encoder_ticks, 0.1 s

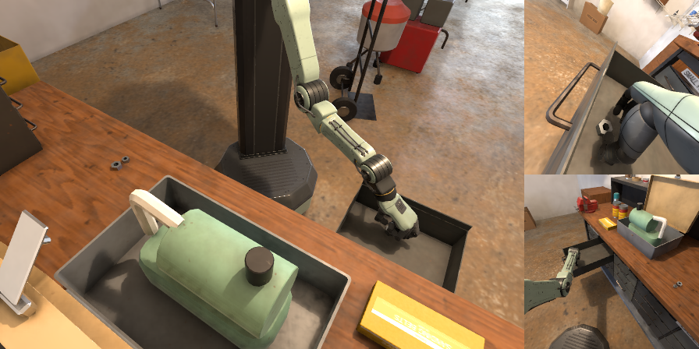R joints -17 28 61 14 -53 -23, 706 257 26, 0 1 -100, 81 58 1, 25, tips 22 26 128, 22 87 131, 8 53 90, -13 48 80. Torso joints 508. Camera 1140 -312 920, -64 16 -75, 22 98 3
1850,2364,2737,2207,1442,1786,25,22,26,128,22,87,131,8,53,90,-13,48,80,508

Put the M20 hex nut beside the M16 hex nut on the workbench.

1850,2362,2737,2206,1445,1786,25,22,26,129,22,87,131,8,53,90,-13,48,80,508
